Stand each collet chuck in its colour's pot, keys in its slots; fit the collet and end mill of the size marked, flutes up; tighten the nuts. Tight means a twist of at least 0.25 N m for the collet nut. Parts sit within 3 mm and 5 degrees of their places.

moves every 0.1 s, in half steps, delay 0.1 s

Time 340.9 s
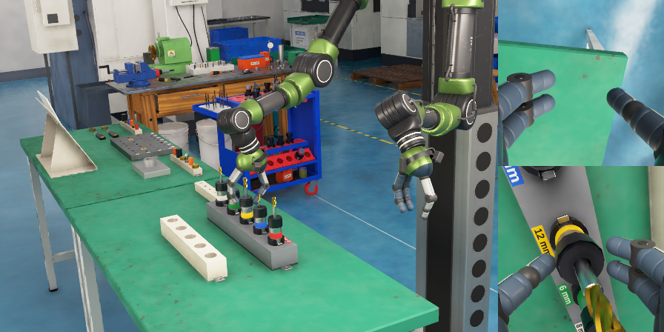C517 R490660704480597489414478454043t500469646i512530646m488530647e547578758 L591641615500600500544500410044t500531645i512470647m488470647e638602696

R501496506503342499500
R500496507503344499500
R499498506503344499500
R499498506502342501500
R498498503503342502500
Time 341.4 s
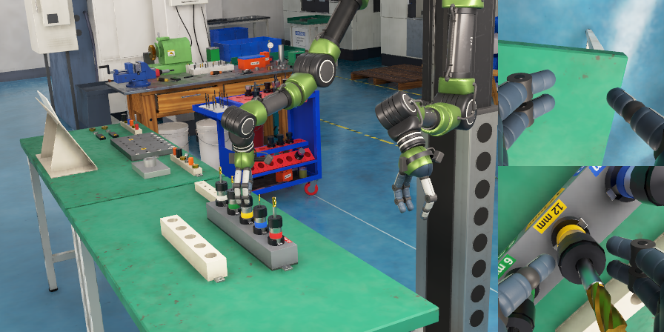C517 R490660703501597478501478403044t500469645i512530646m488530647e549579758 L591641615500600500544500410044t500531645i512470647m488470647e638602696

R498498503503342502500
R498498503502342504500
R499498502501342503500
R499498502501344503500
R497498501501344503500
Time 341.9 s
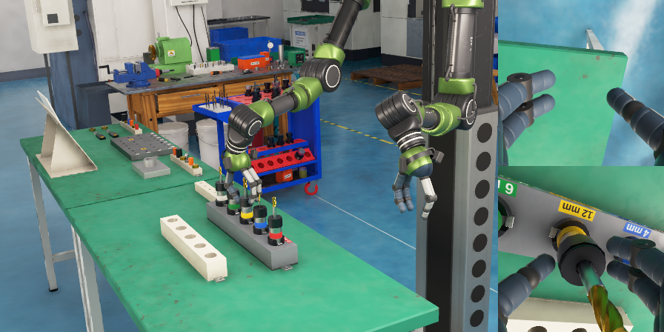C517 R490660703520598490587478456044t500469645i512530646m488530647e554584761 L591641615500600500544500410044t500531645i512470647m488470647e638602696

R498498499501344503500
R498498499498350503500
R498498499498392503500
R497498501498438503500
hold
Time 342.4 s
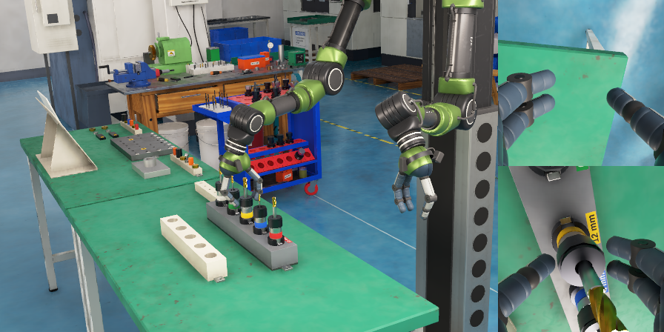C517 R490660703519598508590479539044t500469645i512530646m488530647e556587765 L591641615500600500544500410044t500531645i512470647m488470647e638602696

hold
hold
hold
R502500504t500504500i500496500m500496500
R502502504i500495500m500495500
Rt500504500m500495500
